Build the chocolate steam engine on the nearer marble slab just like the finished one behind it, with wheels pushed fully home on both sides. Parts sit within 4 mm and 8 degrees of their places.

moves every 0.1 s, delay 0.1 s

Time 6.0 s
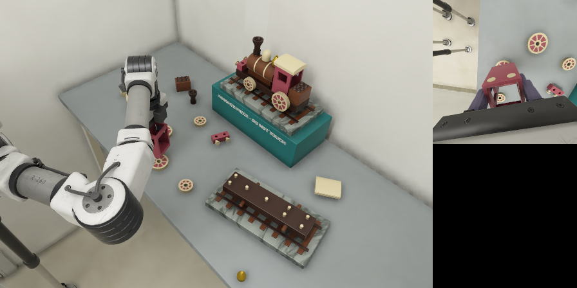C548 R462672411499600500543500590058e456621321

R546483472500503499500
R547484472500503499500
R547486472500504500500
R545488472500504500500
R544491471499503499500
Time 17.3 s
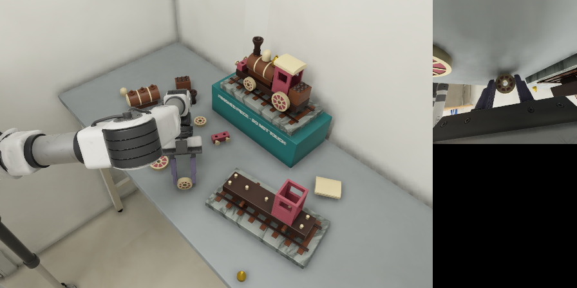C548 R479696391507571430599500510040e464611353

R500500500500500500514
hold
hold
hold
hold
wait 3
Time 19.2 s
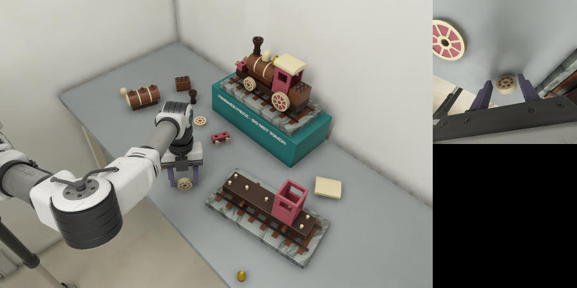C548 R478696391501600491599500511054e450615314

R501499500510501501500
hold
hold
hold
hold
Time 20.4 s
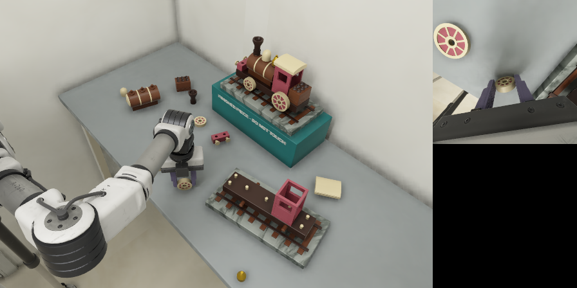C548 R479695391500600500600500510040e447617309

R504456499500507500500
R511453499500513500500
R526461498500516501500
R540474498500517501500
R551487497500517500500
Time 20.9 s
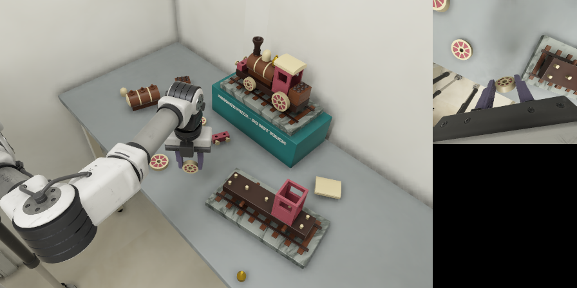C548 R487674390499600500600501491040e444607310

R555496497500516499500
R555500497500515499500
R554501497499515499500
R555502498499516499500
R554506498500516499500
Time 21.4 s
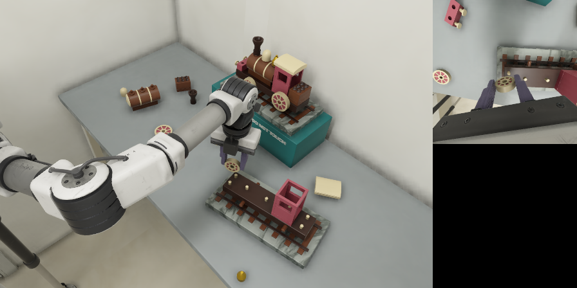C548 R515672389499600500592501462040e453609322

R545521497500516499500
R533535497499515499500
R519539498499510499500
R507533499500504499500
R500519500500501499500
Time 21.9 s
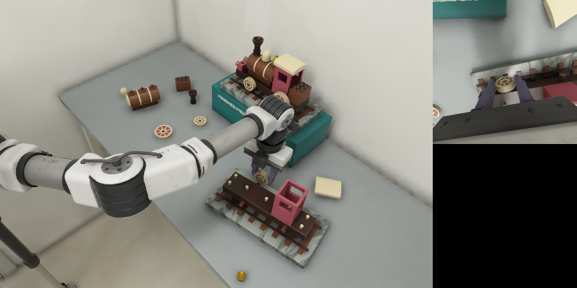C548 R533687388499600500581501441040e461620334

R498507499
hold
R499500500
hold
hold
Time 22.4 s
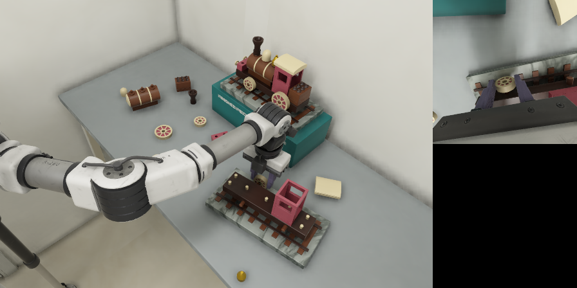C548 R533689388499600500580500440040e461620334

hold
R499499502
R499499503
R497499499
R495500494
R494500493
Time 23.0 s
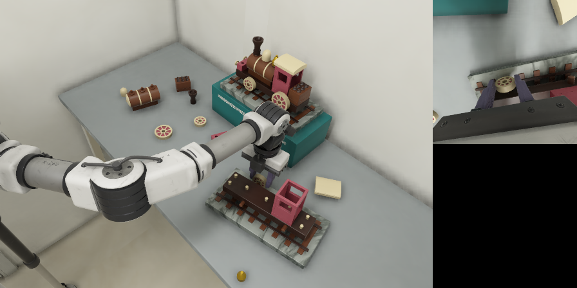C548 R532688387500600500580500441040e461620332

R494500493500500500500
R492500492
R493500493
R497501498
hold
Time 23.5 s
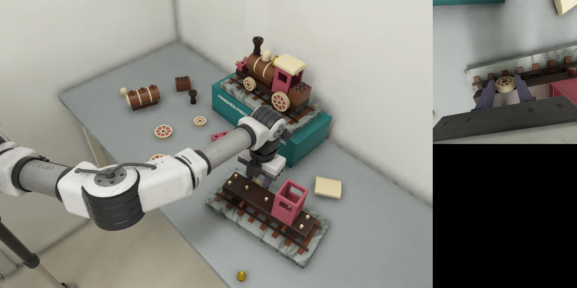C548 R530688385500600500580500441040e459619329

hold
R499501501500500500514
hold
hold
hold
hold
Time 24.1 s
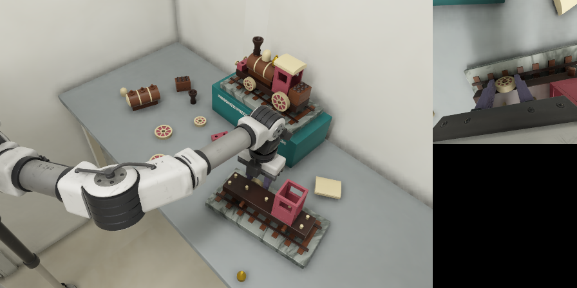C548 R530688385501600499580499440040e459619329

R499500500
hold
hold
hold
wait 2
R500500499
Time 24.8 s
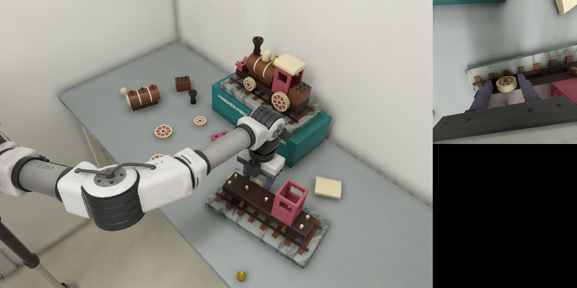C548 R529689385500600500580500440054e459619329

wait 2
R501484503
R501470509500498500500
R495474519500491500500
R488489529500484500522
R483501539500478500500
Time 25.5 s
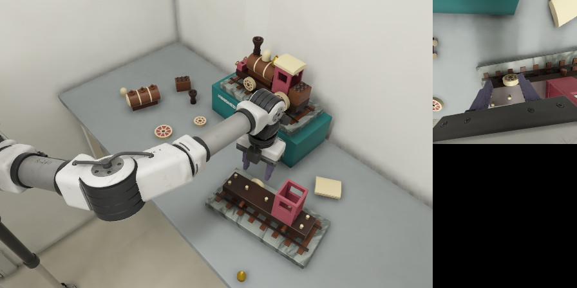C548 R527680392500600500587500451054e460615332

R479504547500474500500
R476506549500473501500
R474506548500473501500
R474506547500472500500
R475504548501472500500
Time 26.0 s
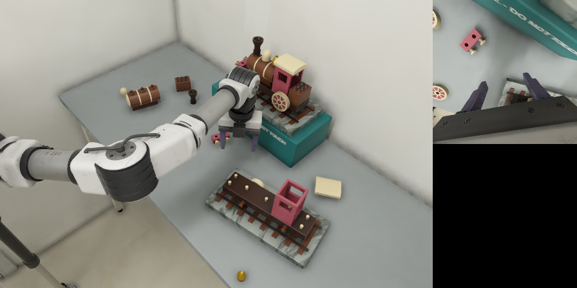C548 R514682417500600499600500499076e463616343

R474505548501473500500
R475507545500476500500
R483513532500483500500
R492516518500490500500
R497512507
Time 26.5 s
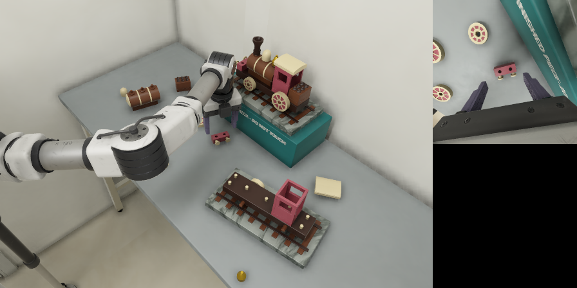C548 R504688437500600499593500536076e466620355

hold
hold
hold
hold
R501512502
R502523504
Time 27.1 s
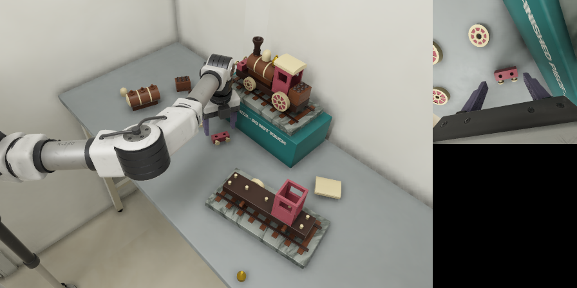C548 R504690438500600500593500536076e467621356

R501527503501500501500
R501522501
R501513500500501500500
hold
hold
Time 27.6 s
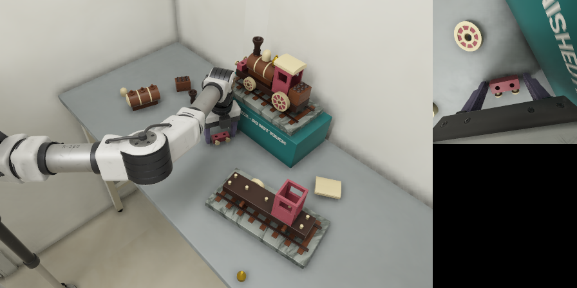C548 R504700439499600500594500535076e467627357

R500500499500500500471
hold
hold
hold
hold
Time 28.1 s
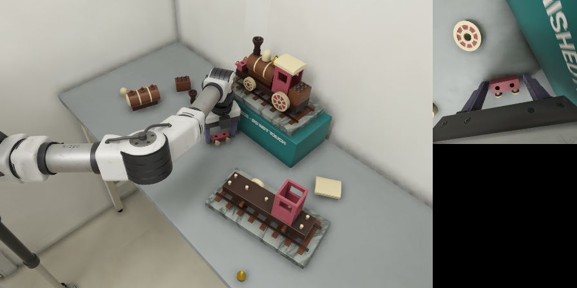C548 R504700438499600500594500535061e467627357

hold
hold
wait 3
R500486497
R500475494500502500500
R501476491500510500500
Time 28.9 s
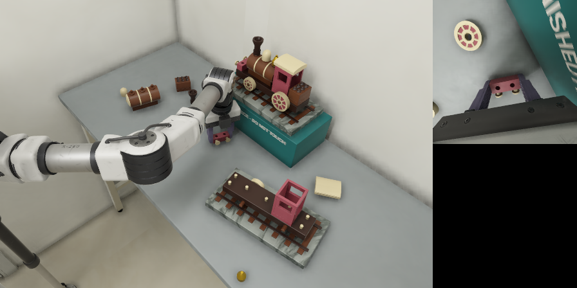C548 R504698438499600500594500535055e467625357

R502485489500519500500
R503490483500528500500
R503490476500533500500
R503490473500535500500
R504490472500536500500
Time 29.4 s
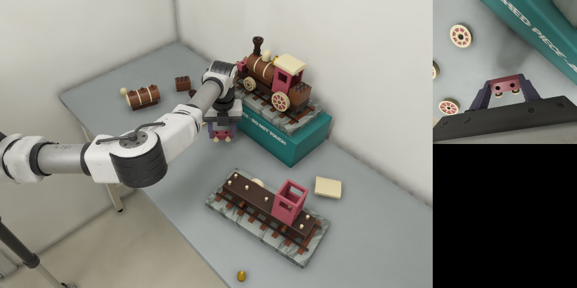C548 R506688428500600501600500490055e465618347

R505491473500537500500
R505491474500537501500
R505491475500536501500
R506490474499536500500
R505490473499536500500
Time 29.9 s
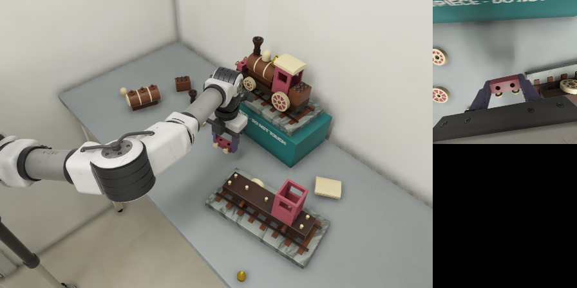C548 R509683414500600501571501430055e461612337

R503490472500536500500
R503489472500536500500
R503489472500536500500
R503490474500536501500
R504490475500536500500e491497484
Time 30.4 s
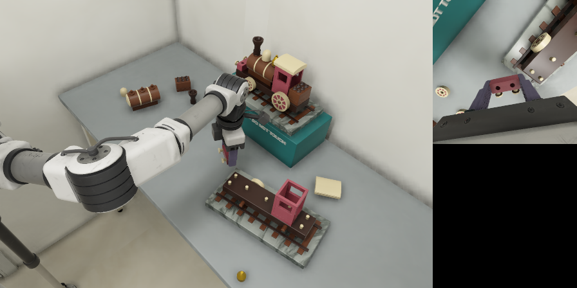C548 R510678399500600500511500401055e455605328

R504490474500537500500e492503482
R503492474500536500500
R503495479500532500500
R503499485499526500500
R502507489499516501500
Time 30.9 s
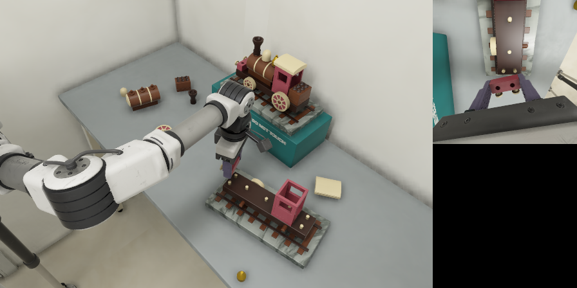C548 R512674387501600500454501411055e451604321

R502513492500508500500
R501511495
R500506498
hold
R500502501
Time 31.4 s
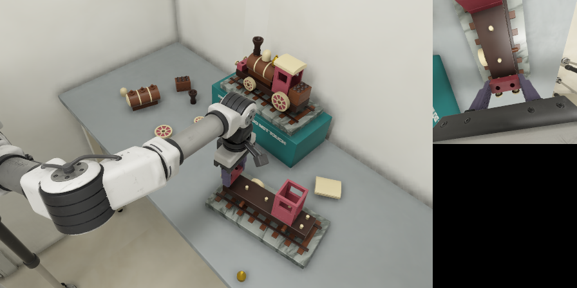C548 R513678384501600500440500420055e450605320

hold
hold
hold
R500503501501500501500
R501506502
R501508501
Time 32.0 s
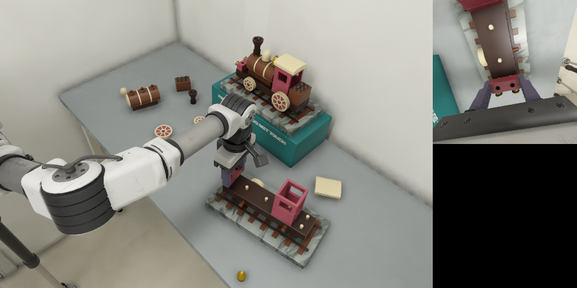C548 R513679384500600500440500420055e451606320

R500508501
R500508501
R500509501
hold
R500503501
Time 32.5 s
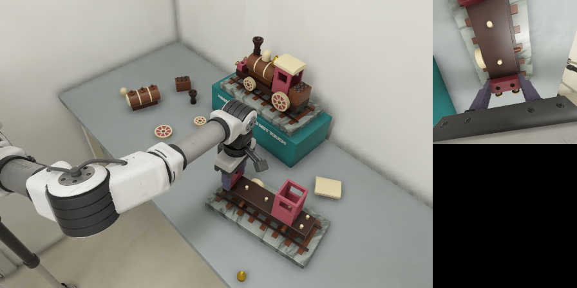C548 R513683384500600501440500420055e452608320

hold
hold
R500503501501500501514
hold
R500503501500500500500
hold
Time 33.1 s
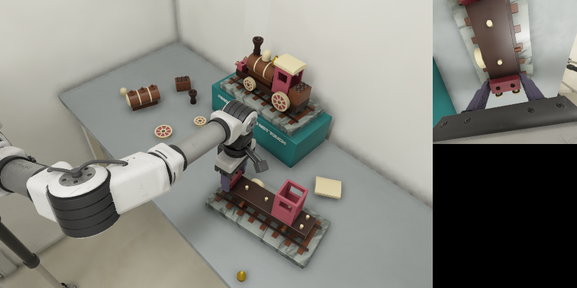C548 R513684385499600501440500420069e452608320

hold
hold
hold
R499484501
R496470505500499500500
R486474518500494500500
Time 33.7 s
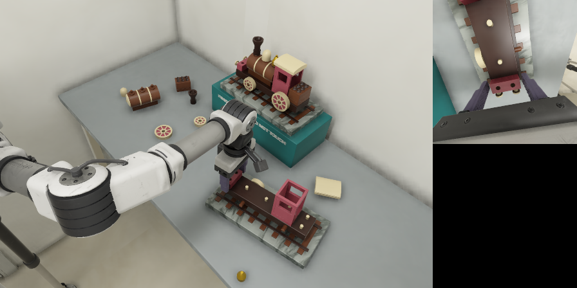C548 R513679385499600501440500420069e451605321

R475488531500489500504e503499506
R470495540500487500500
R469497542500487500500
R466497543500486500500e509500517
R464497545500486500500e513512517
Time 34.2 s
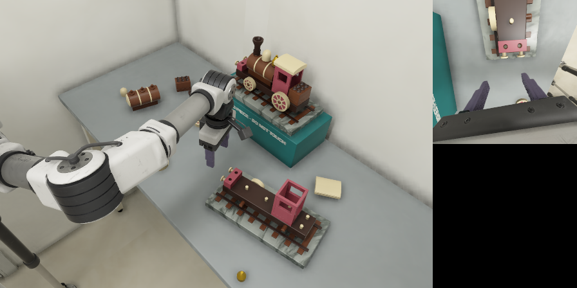C548 R499674403500600500458500409072e454604327

R464499545500486500500
R465500545500487501500
R466499545500487500500e512502531
R465498545500486500500
R465497544500486500500
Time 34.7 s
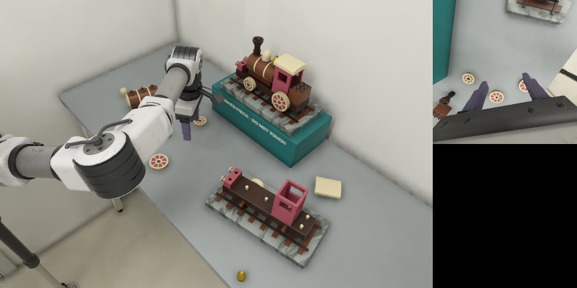C548 R481673425500600500480500402073e459606338

R466496544500486500500
R468497543501486500500
R469499543501486500500
R468499542500487500500
R466499541500487500500
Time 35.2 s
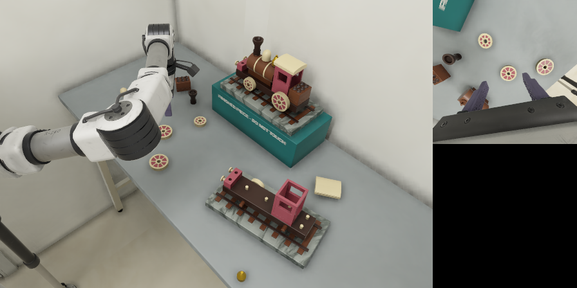C548 R464671449500600500506500400073e463606358

R466501542500486500500
R466503544500486500500
R467502544500487500500
R468502541501487500500
R475507531501490500500
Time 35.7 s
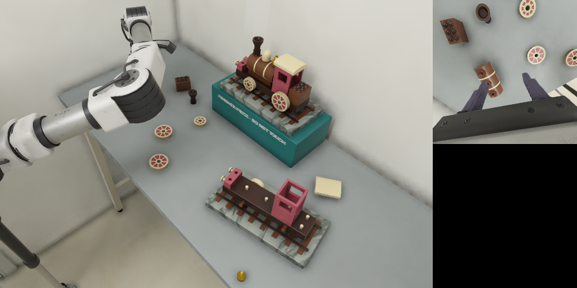C548 R444672474500600499533499406073e461608388

R484511521501493500500
R492508510
hold
R500501500500500500500
hold
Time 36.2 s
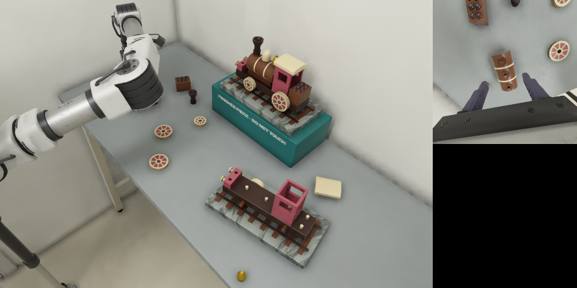C548 R437675482500600500541500409073e459610394

hold
hold
R499512499
R499525498500499500500
R499533498
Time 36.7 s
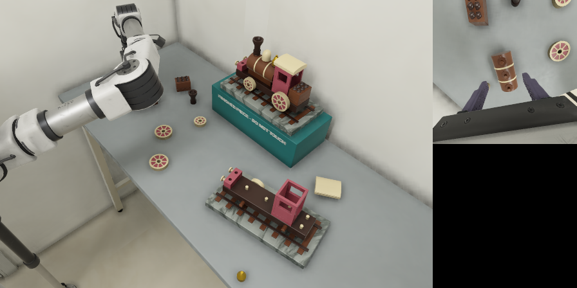C548 R437679481500600500542500409073e460612394

R500535498500499500500
R500531499
R500523500e503515501
R499512500
R500504500
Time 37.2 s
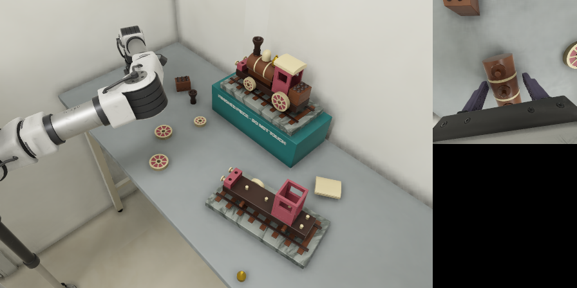C548 R437694481500600500543500410073e461620395

hold
R500500500500500500471
hold
hold
hold
hold
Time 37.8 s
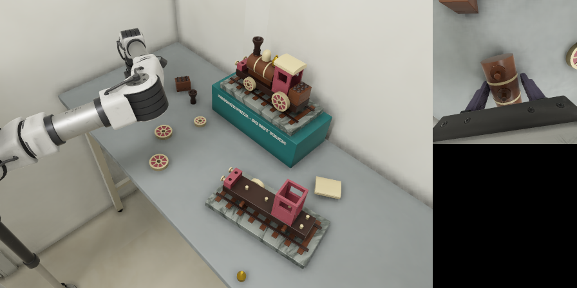C548 R437695481500600500543500410054e461620395

hold
hold
hold
R504485497500501500500
R509472491500502500500
R519471479501506500500
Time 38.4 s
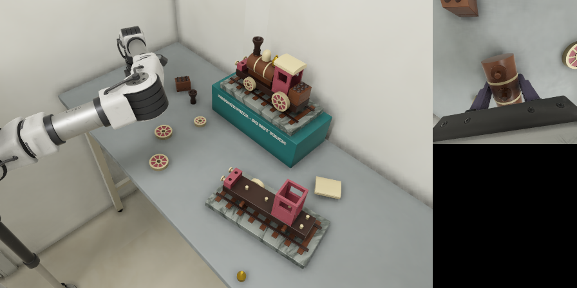C548 R439689479500600500541500409053e462617393

R529477468500510500500
R534482462500512500500
R534484460500512500500
R532486459499512500500
R532487460499512500500
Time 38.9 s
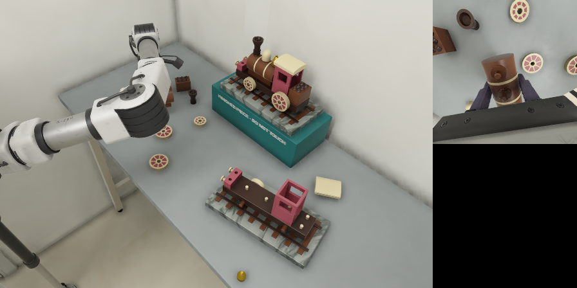C548 R456679459500600500522500402053e464610370

R533487460500512500500
R534487459500512501500
R536486458500511500500
R538485458499511500500
R537486457499512500500e491498465
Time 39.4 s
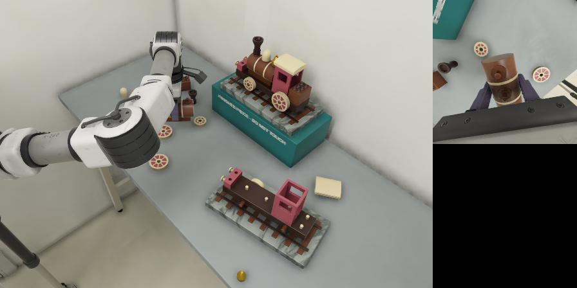C548 R475672437500600500500500400053e462606348

R536487457500512500500
R534486457500512500500
R534485458500512500500
R534487458500511500500
R535489457499511500500
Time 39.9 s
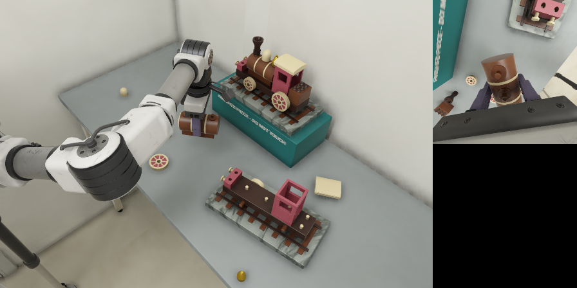C548 R493665414500600500478500402053e456604332

R535489458499512500500
R535488459500512500500
R534488458500512500500
R534488458500512500500
R534488461500512499500
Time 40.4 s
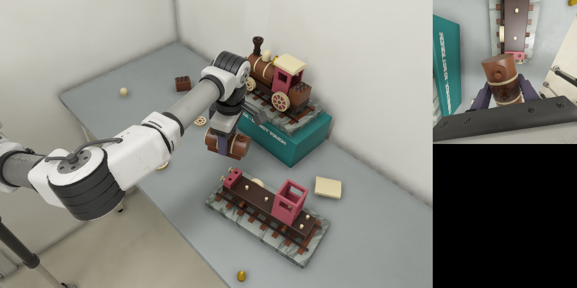C548 R510660394499600500459500409053e453604325

R534488463499512499500
R533491464499511500500
R529498466500511500500
R519517477
R509533489
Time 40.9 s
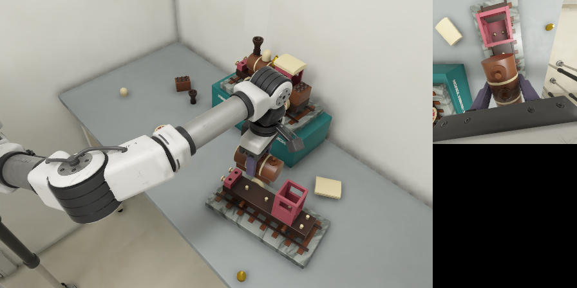C548 R528659374499600501441500419053e453606324

R503538497
R501532499
R500518500500501500500
R500507500
hold
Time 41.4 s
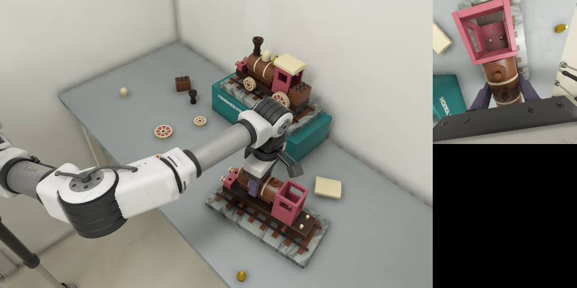C548 R529673373499600500440500420053e454612322

R499500500
hold
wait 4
R499498500
hold
hold
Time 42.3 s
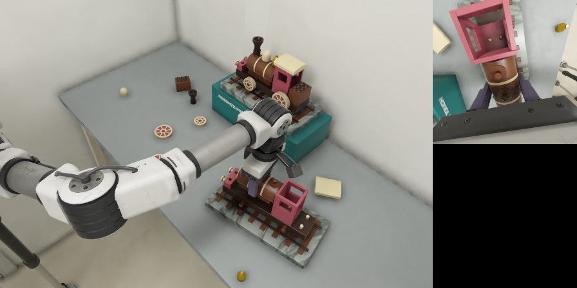C548 R528673373499600500440500420053e454612322

hold
R499503500499499499500
R499506500499499498500
R499507500
R499507500
R500508500
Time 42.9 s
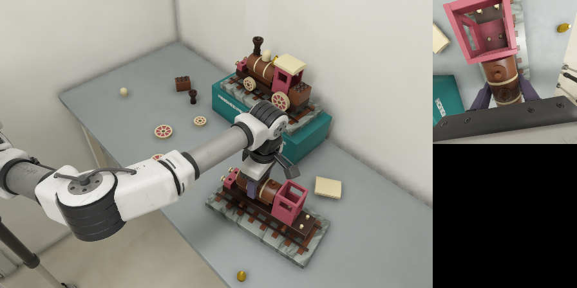C548 R528675373501600499441500419053e454613321

R500508499
hold
R499500500
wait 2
R499501500500500500514
R499501500500500500513
hold
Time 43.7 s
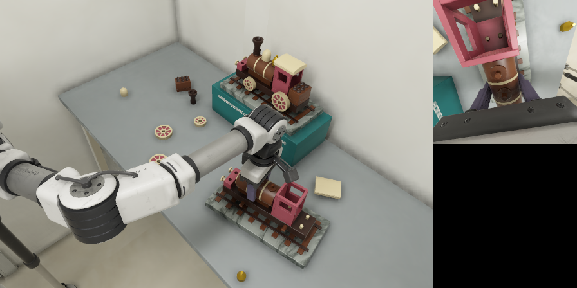C548 R528678373501600500441500420053e454614321

hold
hold
hold
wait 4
R500483499
R499466497
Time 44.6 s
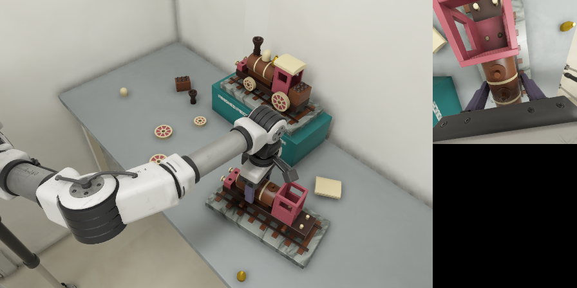C548 R528678373501600500441500419066e454614321

R497457490
R495459481500500500475
R493475464500501501500
R490494451
R489508447500501501500
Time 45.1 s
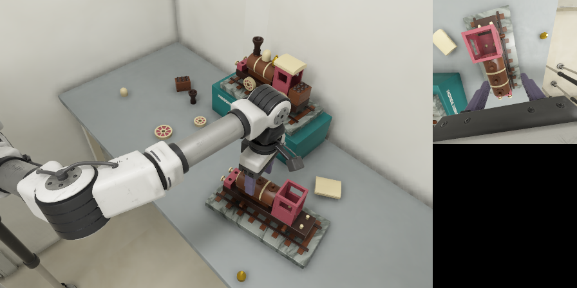C548 R526660364501600500440500420066e448605317

R490516450500502500500
R489526454
R489533457
R489538459500501501500
R490538463500502501500
